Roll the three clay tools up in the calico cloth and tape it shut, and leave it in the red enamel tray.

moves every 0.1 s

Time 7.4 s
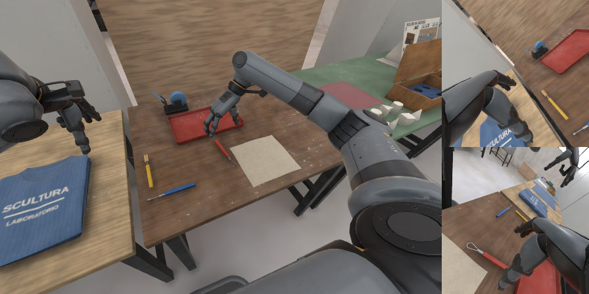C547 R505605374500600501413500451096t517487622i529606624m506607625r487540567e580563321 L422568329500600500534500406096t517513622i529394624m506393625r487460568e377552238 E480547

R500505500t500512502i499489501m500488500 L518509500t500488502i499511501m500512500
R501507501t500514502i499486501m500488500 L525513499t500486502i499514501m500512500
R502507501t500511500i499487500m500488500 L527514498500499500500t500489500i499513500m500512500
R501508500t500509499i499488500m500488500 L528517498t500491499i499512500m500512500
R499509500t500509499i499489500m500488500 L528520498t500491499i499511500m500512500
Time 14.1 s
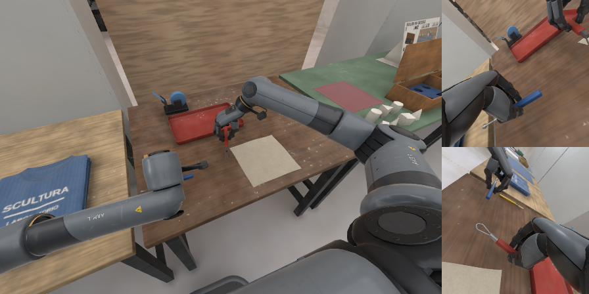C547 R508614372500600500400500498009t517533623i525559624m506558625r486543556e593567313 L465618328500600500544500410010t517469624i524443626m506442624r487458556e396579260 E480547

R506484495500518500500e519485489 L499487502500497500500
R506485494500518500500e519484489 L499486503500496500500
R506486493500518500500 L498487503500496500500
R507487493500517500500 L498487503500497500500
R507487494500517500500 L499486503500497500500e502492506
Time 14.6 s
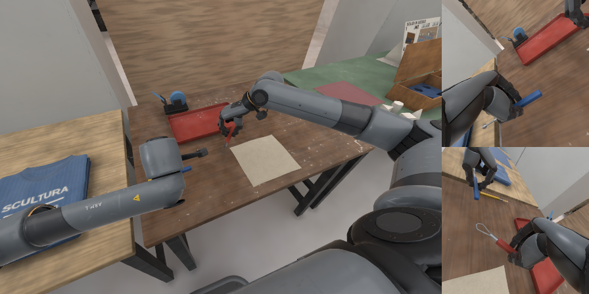C547 R511606369500600501405500531009t517533623i525559624m506558625r486543556e603558306 L464610329500600500550500413010t517469624i524443626m506442624r487458556e397577263 E480547

R507488493500517500500 L499487503500497500500
R506489493500516500500 L498488503500497500500
R506490494500515500500 L498489504500497500500
R507491495500515500500 L498489504500497500500
R507491495500514500500 L498490504
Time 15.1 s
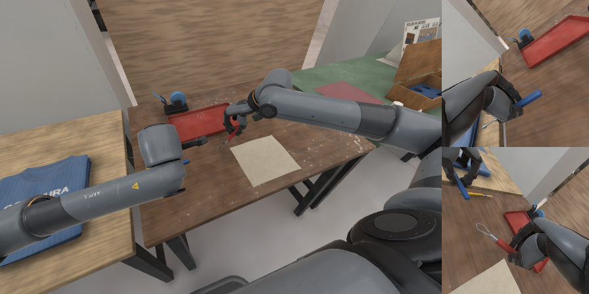C547 R515601365500600501419500558009t517533623i525559624m506558625r486543556e609552301 L463604331501600500555500416010t517469624i524443626m506442624r487458556e399575266 E480547

R507492494500513500500 L498491504500498500500
R507493493500512500500 L498492503500497501500e501492506
R507495494500510500500 L499493502e499490505
R504497497500506500500 L500496502500499500500e499494503
L500499501
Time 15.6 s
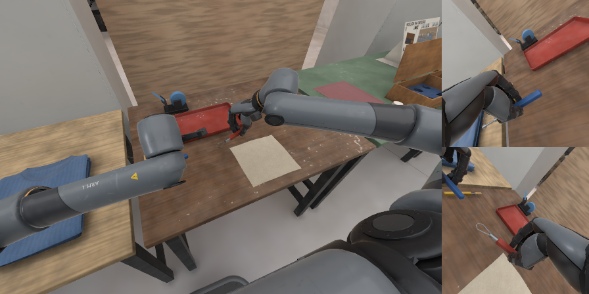C547 R518598363500600501430499571009t517533623i525559624m506558625r486543556e612547297 L463601333500600500557500418010t517469624i524443626m506442624r487458556e399571268 E480547

hold
hold
B500500499
B500500495
B500500489
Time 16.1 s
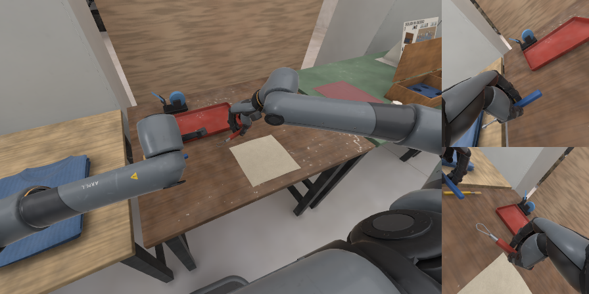C547 R518598363500600501430500571009t517533623i525559624m506558625r486543556e611547297 L463601333500600500558500418010t517469624i524443626m506442624r487458556e399571268 E480547

B500500480
Ri500495499m500494497 B500500473
R502500500 B500500466
B500500460
L501500500 B500500453
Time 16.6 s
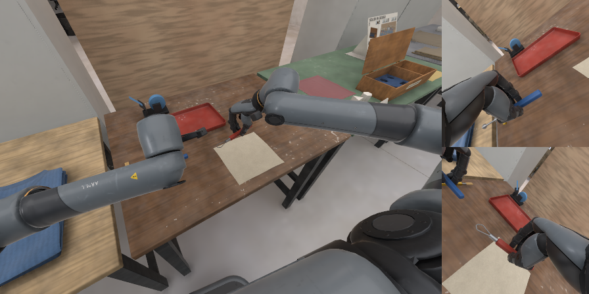C547 R518598363500600501430500571009t517533624i525559625m506558624r486543556e610547298 L463601333500600500558500418010t517469624i524443626m506442624r487458556e398571266 E480547

B500500448
L501499500 B500500443
L501499500 B500500438
R501500499 B500500433
B500500428
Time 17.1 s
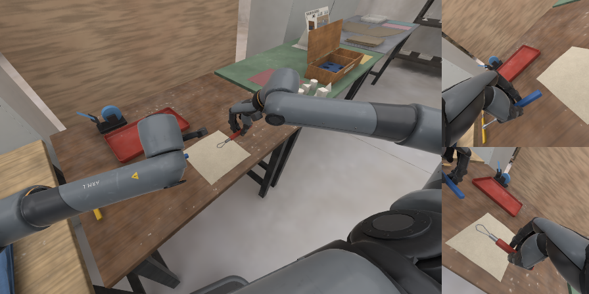C547 R518598363500600501430500571009t517533624i525559625m506558624r486543556e610547299 L463601333500600500557500418010t517469624i524443626m506442624r487458556e398571265 E480547

Lt503488497i499508497m500504499r500499500 B500500424
B500500421
R501499500 B500500419
B500500418
R500499499500501500500 B500500417
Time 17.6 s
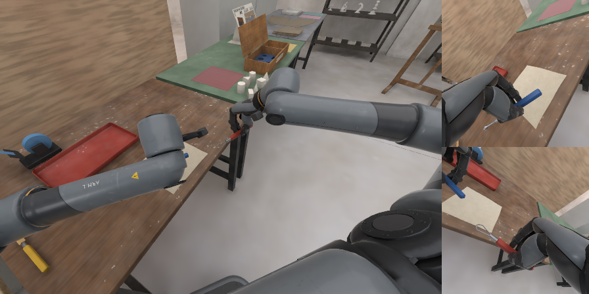C547 R519598363500600501430500571009t517533624i525559625m506558624r486543556e609546299 L463601333500600500558500418010t518469624i524443625m506442625r486457556e398571265 E480547

B500500415
B500500415
R500500500 B500500416
B500500418
B500500420
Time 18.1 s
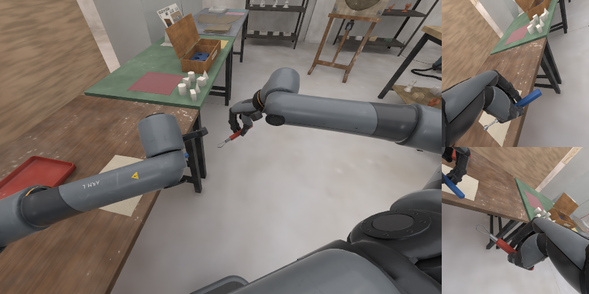C547 R519598363500600501430500572009t517533624i525559625m506558624r486543556e609546299 L463601333500600500558500418010t518469624i524443625m506442625r486457556e397571265 E480547

B500500422
B500500426
B500500430
B500500434
B500500439
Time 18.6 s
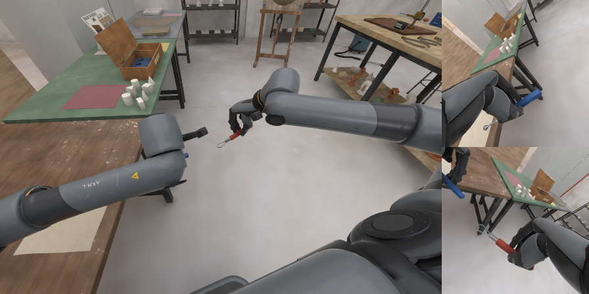C547 R519598363500600501430500572009t517533624i525559625m506558624r486543556e610546299 L463601333500600500558500418010t518469624i524443625m506442625r486457556e398571266 E480547

B500500444
B500500450
R499500500 Lt501488496 B500500457
B500500463
B500500470
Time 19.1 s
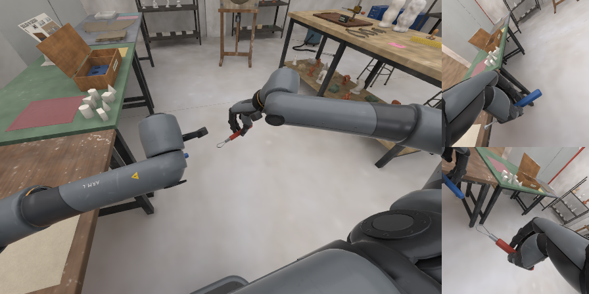C547 R518598363500600501430500572009t517533624i525559625m506558624r486543556e611547298 L463601333500600500558500418010t517469624i524443625m506442625r486457556e398571267 E480547

R499499500500499500500 L499500499 B500500476
B500500484
R498499499 L498500500 B500500491
R498500499 B502500497
B511500500
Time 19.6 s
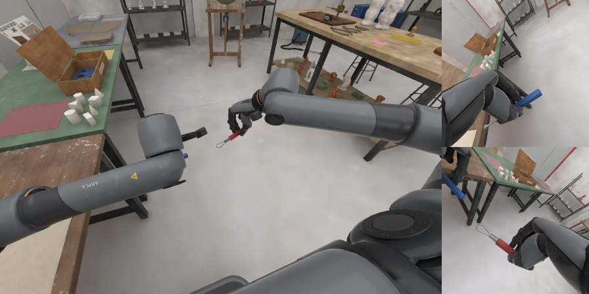C547 R518597363500600501430499571009t517533624i525559625m506558624r486543556e612547297 L463601333500600501558500418010t517469623i524443625m506442625r486457556e399572268 E480547

L500500500 B524500501
B537500501
B548500500
Rt500510497 B556500500
B560500500
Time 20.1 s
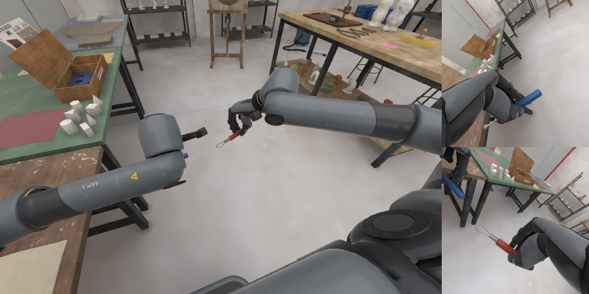C547 R518598363500600501430499571009t517533623i525559625m506558624r486543556e613547293 L463601333500600500558500418010t517469623i524443625m506442625r486457556e400571265 E480547

B560500500
B556500500
B550500500
B540500500
B527500500
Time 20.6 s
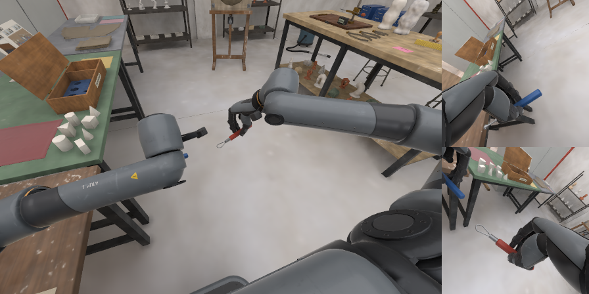C547 R518598363500600500430500571010t516532623i525559625m506558624r486543556e612547294 L463601332500600500558500418010t517469623i524443625m506442625r486457556e400571266 E480547

B513500500
B504500503
B500500509
B499500519
B499500530
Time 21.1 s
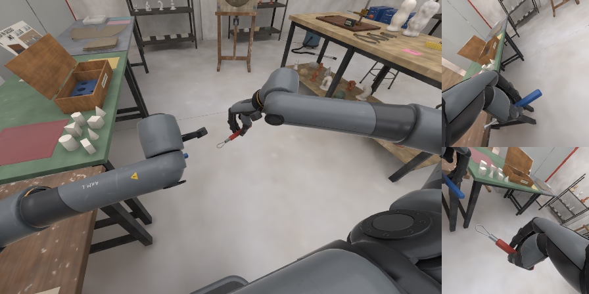C547 R518598363500600501430499571010t516532623i525559625m506558624r486543556e612547296 L463601333500600500558500418010t517469623i524443625m506442625r486457556e399572270 E480547

L497501501 B500500539
R498500500 B500500546
B500500552
R499499499 B500500558
B500500565
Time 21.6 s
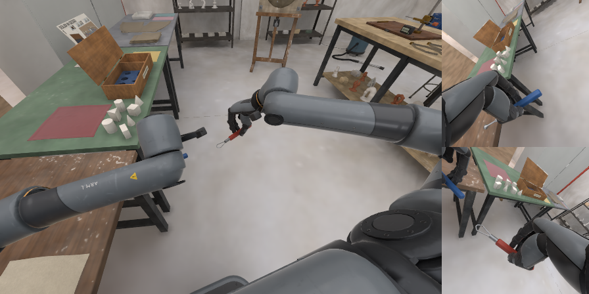C547 R517598363500600501430499571010t516532623i525559625m506558624r486543556e613547294 L462601333500600500558500418010t517469623i524443625m506442625r486457556e400571271 E480547

B500500570
R499500500 L499500499 B500500575
B500500578
B500500581
B500500582
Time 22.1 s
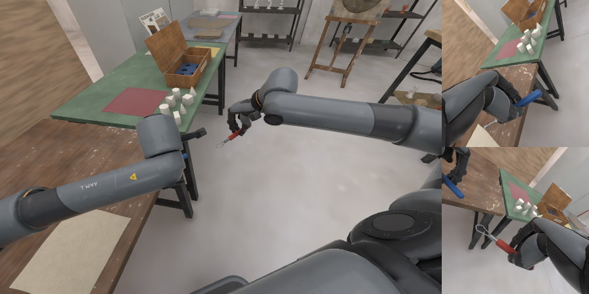C547 R517598363500600501430500571010t516532623i525559625m506558624r486543556e614548294 L462601333500600500558500418010t517469623i524443625m506442625r486457556e400571271 E480547

B500500582
B500500581
B500500580
B500500577
B500500573
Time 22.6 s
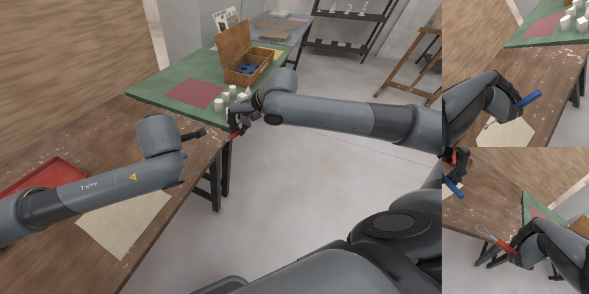C547 R517598363500600501430500571010t516532623i525559625m506558624r486543556e614548294 L462601333500600500557500418010t517469623i524443625m506442625r486457556e400572271 E480547

B500500568
B500500563
B500500556
B500500549
B500500541
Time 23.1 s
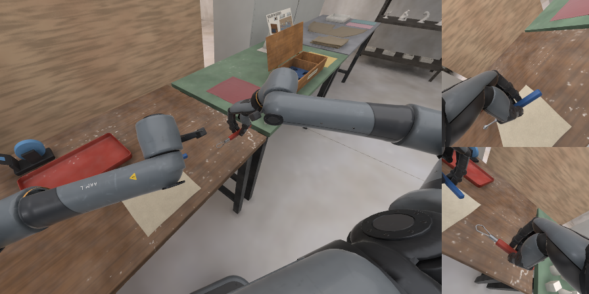C547 R517598363500600501430500571010t516532623i525559625m506558624r486543556e613548295 L462601333500600500557500418010t517469623i524443625m506442625r486457556e399572270 E480547

R501499500 B500500532
L501499500 B500500523
R502500500 B500500515
L502500501 B500500507
hold
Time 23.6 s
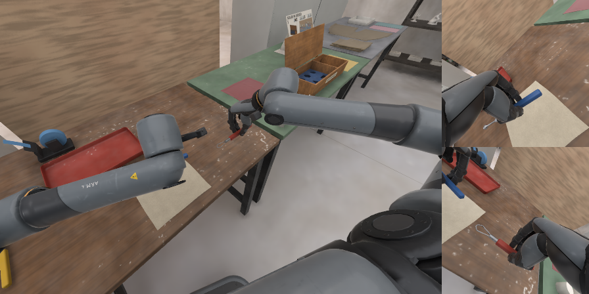C547 R518598363500600501430500571010t516532623i525559625m506558624r486543556e612547297 L463601333500600500557500418010t517469623i524443625m506442625r486457556e399572268 E480547

hold
hold
hold
hold
R500496500e500496500 L500496500e500496500
R500488500e500489500 L500488500e500489500
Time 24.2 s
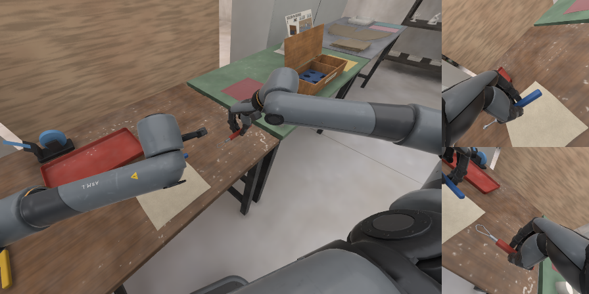C547 R518598363500600501430500571010t516532623i525559625m506558624r486543556e611548297 L463601333500600500558500418010t517469623i524443625m506442625r486457556e399572268 E480547

R500480500e500482500 L500480500e500482500
R500475499e500477500 L500475499e500478501
R500475499e500477500 L500475499e500478501
R500478500t502510497i500494498m500494497e500479500 L500478500e500480500
R500480500e500480500 L500480500e500480500
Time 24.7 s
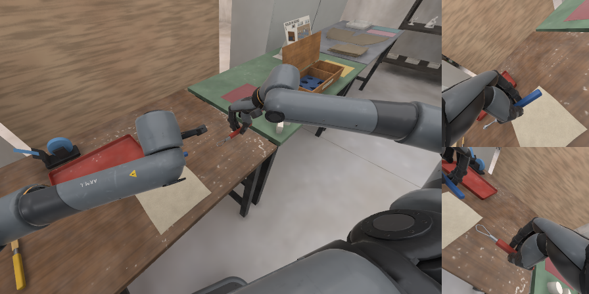C547 R518596363500600501430499571009t517532623i525559625m506558624r486543556e612547297 L463599333500600500557500418010t517469623i524443625m506442625r486457556e399572269 E480547

R499482500e500482501 L499482500e499480499
R499483500e500482501 L499483499e499481499
R500488500e500485500 L500488499e500484499
Lt502488497m500505497
hold
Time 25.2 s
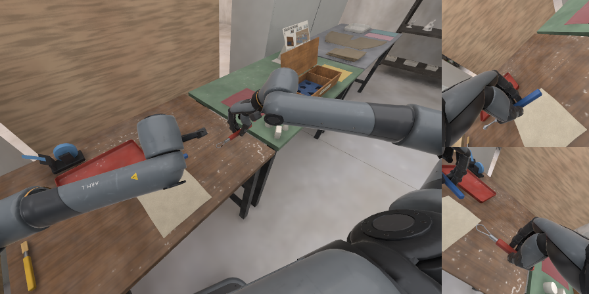C547 R518598363500600501430500571009t517532623i525559625m506557624r486543556e611547297 L463601333500600500558500418009t517469624i524443625m506443625r486457556e399571268 E480547

hold
hold
R500499499 L500499500
E506502
E526507
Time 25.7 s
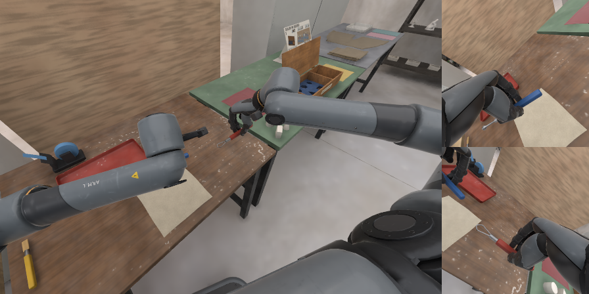C547 R520597363500600501431499572009t517532623i525559625m506557624r486543556e612547295 L464601334500600500556500417009t517469624i524444625m506443624r486457556e399571270 E481547

E556516
E581523
L500500500m500503499 E588525
E573521
Rt500510498
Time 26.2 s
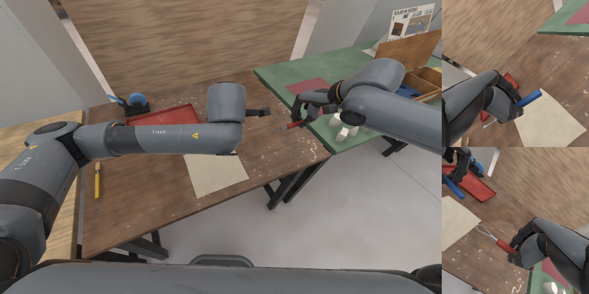C553 R569595348500600501463500593009t517532623i525559625m506557624r486543556e629545251 L506598342500600500521500402010t517469624i524444625m506442625r486457556e422569308 E503554

hold
hold
hold
hold
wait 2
L499509501500499500500
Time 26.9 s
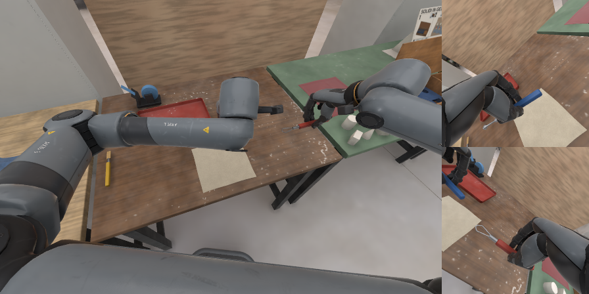C554 R574595346500600501467500594010t516532624i525558625m506557624r486543556e630545245 L511598342500600500517500401010t517469624i524444625m506442625r486457556e425569311 E506554

L499518502
L498522503500498500500
L497522503500497500500
L497526502
L498529503500498500500
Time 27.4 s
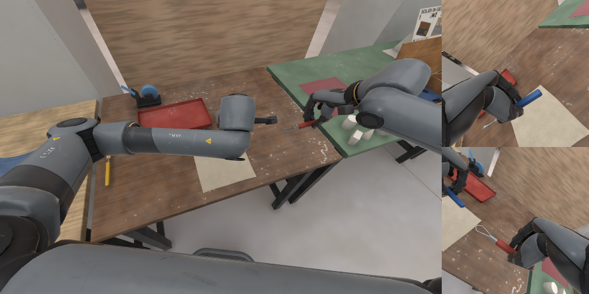C554 R574595346500600501467500594010t516532624i525558625m506557624r486543556e630545245 L510610343500600500520500402010t517469624i524444625m506442625r486457556e425574309 E506554

L499530503501497500500e500508496
L499530502501497500500e501508496
L499530501500497499500e501510495
L500531500500497499500e502511495
L499530501500497500500
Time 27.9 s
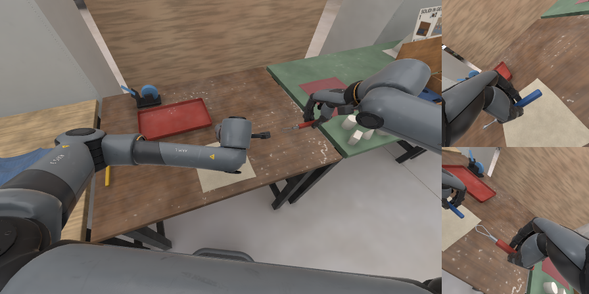C554 R574595346500600501467500594010t516532624i525558625m506557624r486543556e630545245 L510627345501600500526500403010t517469624i524444625m506442625r486457556e425579306 E506554

L499530502500498500500
L500528502500498500500
L500526503500498500500
L500525501500498500500
L500522500501498500500e504506497
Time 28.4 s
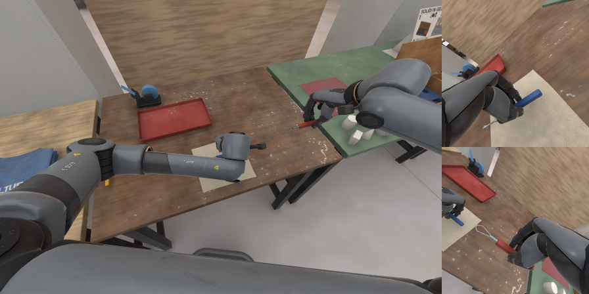C554 R574595346500600501467500594010t516532624i525558625m506557624r486543556e630545245 L510642346500600500530500405010t517469624i524444625m506442625r486457556e428585303 E506554

Rt501511496i500495498m500495498 L500513500e502502499
hold
hold
hold
L500502499
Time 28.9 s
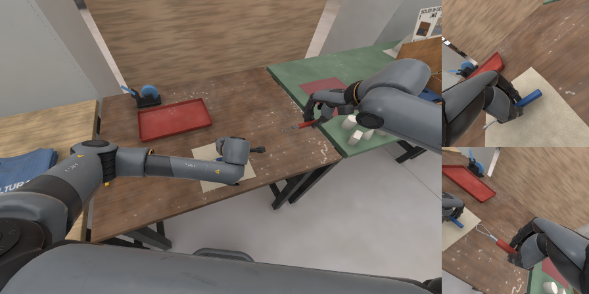C554 R574595346500600501467500594009t516532623i525558624m506558624r486543556e630545245 L510646346500600501531501405010t517469624i524444625m506442625r486457556e428585303 E506554

L500504499
L500505499
L500504499
L500504498
L500504499
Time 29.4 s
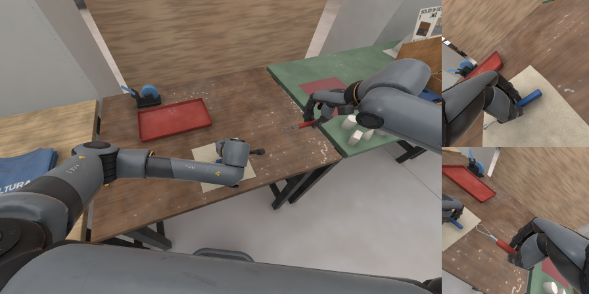C554 R574595346500600501467500594009t516532623i525558624m506558624r486543556e630545245 L510648345500600501531501405010t517469624i524444625m506442625r486457556e429586303 E506554

hold
hold
hold
L499501500
hold
L500501499
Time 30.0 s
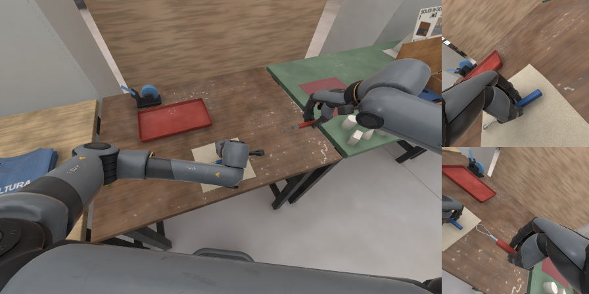C554 R574595346500600501467500594009t516532623i525558624m506558624r486543556e630545245 L509649345500600501531501405010t517469624i524444625m506442625r486457556e429587302 E506554

hold
L500500500
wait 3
Lt501494499i500504499m500502499
Lt500499500i500501500m500501500
Lt500501500i500499500m500499500
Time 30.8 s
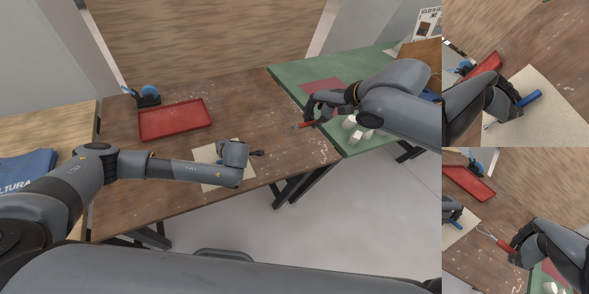C554 R574595346500600501467500594009t516532623i525558624m506558624r486543556e630545245 L510649345500600501531501405011t517470624i524443626m506442625r486457556e429587302 E506554

Lt500501500i500498500m500498500
Lt500502500i500498500m500497500
Lt500502500i500497500m500497500
Lt500508500i501488500m500491500r500501504
Lt500508500i501488499m500489500r500501505
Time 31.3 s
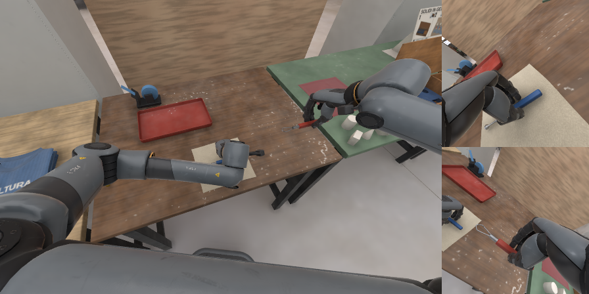C554 R574595346500600501467500594009t516532623i525558624m506558624r486543556e630545245 L510649345500600501531501405023t517475624i525435626m506435625r487458558e429587302 E506554

Lt500505500i501490499m500491500r500501505
Lr500501505
Lt500499500r500501505
Lr500501504
Lr500501503
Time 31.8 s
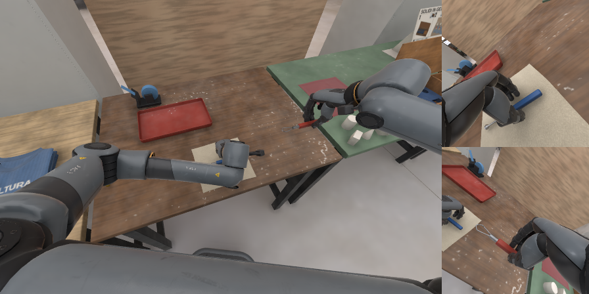C554 R574595346500600501467500594009t516532623i525558624m506558624r486543556e630545245 L510649345500600501531501405033t517478624i526429625m506429625r487460566e429587302 E506554

hold
hold
L499489499
L498479499
L495475499e492490504
L491474499e488489503
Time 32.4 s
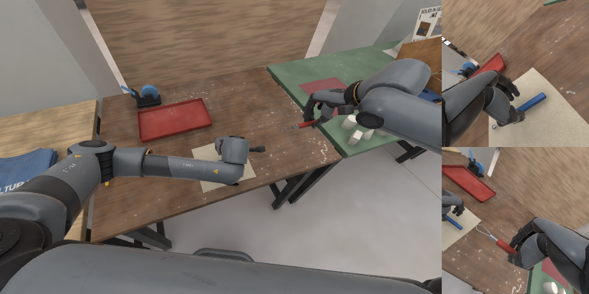C554 R574595346500600501467500594009t516532623i525558624m506558624r486543556e630545245 L508642345500600501531501405033t517478624i526429625m506429625r487460567e427584303 E506554

R500500500 L486475499e483489501
L481476498499502500500
L477477498499507500500
L473479497500511500500
L471483497500513500500
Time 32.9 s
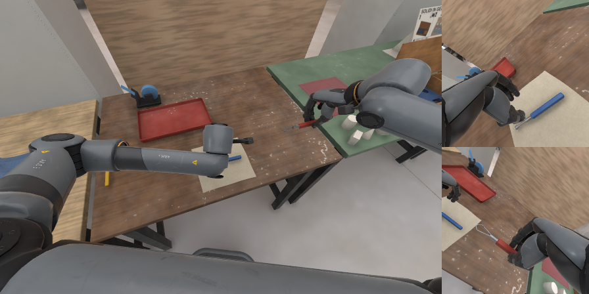C554 R574595346500600501467499594009t516532623i525558624m506558624r486543556e630545245 L497629344501600501521500402033t517478624i526429625m506429625r487460567e413577301 E506554

R498500500 L470485496500513500500
R492502501499500499500 L469486496500514500500e461472480
R484505502497500499500 L467488497500514500500e462468476
R479507504496501499500 L464490497499514500500
R478508505497501499500 L462492496499515500500
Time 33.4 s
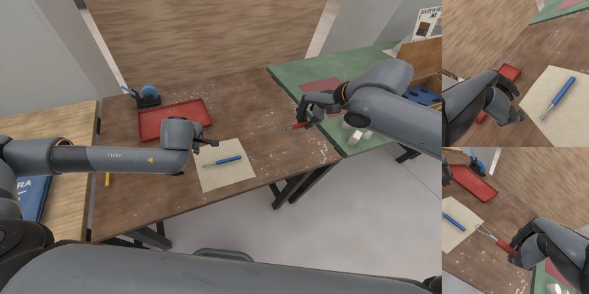C554 R568598347501600497468503595009t516532623i525558624m506558624r486543556e628550251 L480622342500600500495500400033t517478624i526429625m506429625r487460567e392562289 E506554

R477509504497500499500 L460494496500515500500
R476510503496501498500 L460494496500515500500
R475510503496501498500 L460495496500515500500
R474511503496501499500 L460497496500515500500
R474511503495501499500 L460499495499516500500
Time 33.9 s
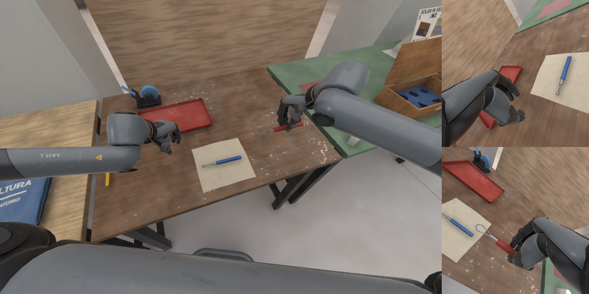C554 R555603348504599489469511594009t516532623i525558624m506558624r486543556e623560264 L458620340500600501466501406033t517478624i526429625m506429625r487460567e379540268 E506554

R474510503495500499500 L460499495499516500500
R473510503496500498500 L461500495500515499500
R473510502496501498500 L463501494500515499500
R474510501496501499500 L466502495500514500500
R477510502496501499500 L469502497500512500500
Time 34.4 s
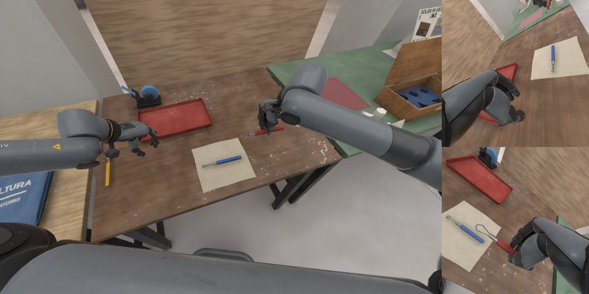C554 R540609349506598480471521593009t516532623i525558624m506558624r486543556e614566277 L437620337501600500441501419033t517478624i526429625m506429625r487460567e379524256 E506554

R479510503496501499500 L470503497499511501500
R479510503497500499500 L471503496499511501500
R479511503497500499500 L472504496500512500500
R478512503496501499500 L470505495500513500500
R476514503496501499500 L467506495499514500500
